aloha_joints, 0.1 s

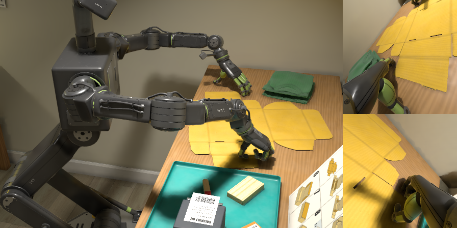R joints 103 33 -119 87 73 -51 63, 589 -162 840, -10 -1 -99, 99 3 -10, 25, tips 16 19 106, 16 74 108, 6 44 74, -10 40 66, -21 39 60. L joints 63 62 -61 80 95 -61 -33, 545 356 838, -1 1 -100, -73 68 2, 96, tips 15 36 106, 21 -130 107, 4 -131 108, -12 -131 104, -31 -125 84. Torso joints 340. Base. Camera 368 -1376 1732, -4 86 -50, 100 4 -2
[1.091, 1.077, -1.061, 1.394, 1.662, -1.065, -0.574, 1.00, 0.015, 0.036, 0.106, 0.021, -0.130, 0.107, 0.004, -0.131, 0.108, -0.012, -0.131, 0.104, -0.031, -0.125, 0.084, 1.791, 0.572, -2.081, 1.526, 1.269, -0.882, 1.103, 0.26, 0.016, 0.019, 0.106, 0.016, 0.074, 0.108, 0.006, 0.044, 0.074, -0.010, 0.040, 0.066, -0.021, 0.039, 0.060, 0.340, 0.000, 0.000, 0.000]

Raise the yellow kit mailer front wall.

[1.089, 1.079, -1.063, 1.399, 1.660, -1.067, -0.572, 1.00, 0.015, 0.036, 0.106, 0.022, -0.130, 0.108, 0.004, -0.130, 0.108, -0.012, -0.130, 0.104, -0.031, -0.125, 0.083, 1.795, 0.578, -2.082, 1.544, 1.259, -0.886, 1.116, 0.25, 0.017, 0.019, 0.106, 0.017, 0.075, 0.107, 0.006, 0.044, 0.075, -0.010, 0.040, 0.066, -0.021, 0.039, 0.059, 0.340, 0.000, 0.000, 0.000]
